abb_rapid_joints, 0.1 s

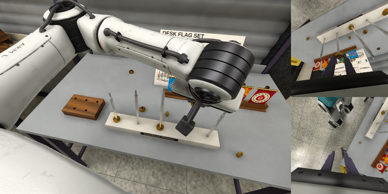R joints 133 81 -98 122 -64 115 -73, 300 -361 339, 0 1 -100, 87 50 0, 38. L joints 94 16 -87 117 61 -97 97, 459 3 238, 57 -2 -82, 4 100 1, 31. Torso joints 352. Base. Head 25 48. Camera 141 34 560, 61 28 -74, 42 -91 0
T_ROB_R: MoveAbsJ [132.8,80.8,-97.6,121.9,-64.1,115.0,-73.2], vmax, fine, tool0;
T_ROB_R: g_MoveTo 38.4;
T_ROB_L: MoveAbsJ [94.3,15.5,-87.3,117.1,60.9,-97.0,96.5], vmax, fine, tool0;
T_ROB_L: g_MoveTo 31.0;
Set_torso [352.0];
Set_base [0.0,0.0,0.0];
Set_head [25.0,47.9];

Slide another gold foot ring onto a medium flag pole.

T_ROB_L: MoveAbsJ [94.2,15.0,-87.4,117.2,60.9,-97.8,97.9], vmax, fine, tool0;
T_ROB_L: g_MoveTo 0.0;
Set_head [24.8,47.8];
